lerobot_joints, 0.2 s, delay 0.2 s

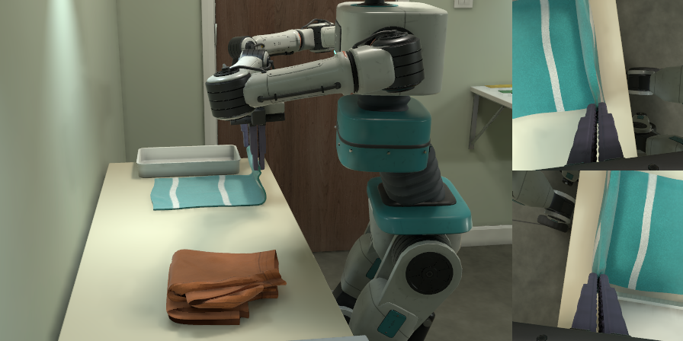R joints 69 71 -75 119 -90 87 -55, 362 -292 867, -8 12 -99, 98 20 -5, 4. L joints 78 5 -88 104 -101 85 19, 323 -87 867, -3 -15 -99, -98 -19 6, 4. Torso joints 344. Base. Camera 230 1459 1344, 6 -95 -30, -100 -6 0
{"right_j1.pos": 68.8, "right_j2.pos": 71.2, "right_j3.pos": -74.8, "right_j4.pos": 118.7, "right_j5.pos": -90.1, "right_j6.pos": 86.9, "right_j7.pos": -55.0, "right_grip.pos": 3, "left_j1.pos": 78.4, "left_j2.pos": 5.4, "left_j3.pos": -88.0, "left_j4.pos": 104.2, "left_j5.pos": -100.5, "left_j6.pos": 85.0, "left_j7.pos": 19.3, "left_grip.pos": 3, "t1.pos": 344.1, "forward.pos": 0.0, "left.pos": 0.0, "turn_left.pos": 0.0}

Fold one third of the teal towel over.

{"right_j1.pos": 70.5, "right_j2.pos": 62.1, "right_j3.pos": -75.2, "right_j4.pos": 106.4, "right_j5.pos": -88.1, "right_j6.pos": 92.8, "right_j7.pos": -58.6, "right_grip.pos": 2, "left_j1.pos": 77.3, "left_j2.pos": 7.0, "left_j3.pos": -85.9, "left_j4.pos": 95.5, "left_j5.pos": -95.0, "left_j6.pos": 84.7, "left_j7.pos": 8.1, "left_grip.pos": 2, "t1.pos": 344.0, "forward.pos": 0.0, "left.pos": 0.1, "turn_left.pos": 0.0}
